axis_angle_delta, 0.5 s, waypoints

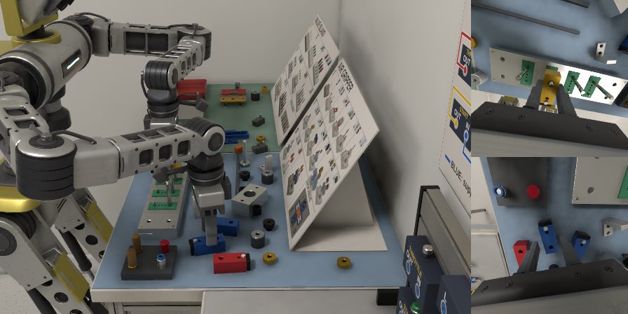R 437 -257 44, 0 0 -100, -30 95 0, 41. L 316 -37 82, -1 0 -100, 6 -100 0, 27. Base. Camera 583 -1149 676, -9 88 -46, 100 8 -3

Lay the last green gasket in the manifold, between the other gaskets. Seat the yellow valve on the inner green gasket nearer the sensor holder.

right position: 0.2 0.0 -2.0
left position: 0.0 0.0 -2.6; rotation: 0.05 -0.99 0.15 0.1; gripper: 1.4
base: 0.0 0.0 0.0
